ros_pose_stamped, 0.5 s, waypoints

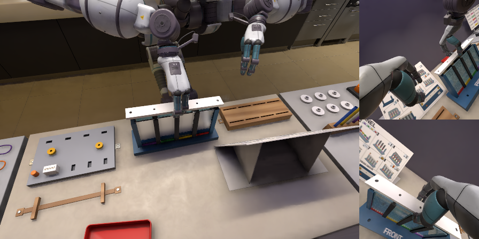R 730 -278 201, 1 -5 -100, 98 -18 2, 38, tips 22 29 153, 30 87 155, 6 87 155. L 699 18 254, 38 -25 -89, -74 49 -45, 31, tips 21 -32 153, 30 -83 155, 6 -84 155. Camera 1136 -459 669, -57 27 -78, 40 91 2
right_pose: {position: {x: 0.7302, y: -0.2777, z: 0.2013}, orientation: {x: 0.767, y: 0.641, z: -0.012, w: 0.024}}
right_gripper: {position: 0.0379}
right_thumb: {thumb_x: 0.0216, thumb_y: 0.0289, thumb_z: 0.1530}
right_index: {index_x: 0.0295, index_y: 0.0869, index_z: 0.1546}
right_middle: {middle_x: 0.0060, middle_y: 0.0874, middle_z: 0.1548}
left_pose: {position: {x: 0.6990, y: 0.0184, z: 0.2538}, orientation: {x: -0.461, y: 0.856, z: -0.205, w: 0.112}}
left_gripper: {position: 0.0310}
left_thumb: {thumb_x: 0.0212, thumb_y: -0.0320, thumb_z: 0.1531}
left_index: {index_x: 0.0301, index_y: -0.0832, index_z: 0.1545}
left_middle: {middle_x: 0.0059, middle_y: -0.0837, middle_z: 0.1547}

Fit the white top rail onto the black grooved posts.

right_pose: {position: {x: 0.7297, y: -0.2780, z: 0.1986}, orientation: {x: 0.767, y: 0.641, z: -0.005, w: 0.017}}
right_gripper: {position: 0.0233}
right_thumb: {thumb_x: 0.0236, thumb_y: 0.0560, thumb_z: 0.1452}
right_index: {index_x: 0.0298, index_y: 0.0693, index_z: 0.1493}
right_middle: {middle_x: 0.0061, middle_y: 0.0780, middle_z: 0.1512}
left_pose: {position: {x: 0.6990, y: 0.0183, z: 0.2539}, orientation: {x: -0.461, y: 0.856, z: -0.205, w: 0.112}}
left_thumb: {thumb_x: 0.0214, thumb_y: -0.0319, thumb_z: 0.1532}
left_index: {index_x: 0.0301, index_y: -0.0833, index_z: 0.1545}
left_middle: {middle_x: 0.0059, middle_y: -0.0835, middle_z: 0.1547}
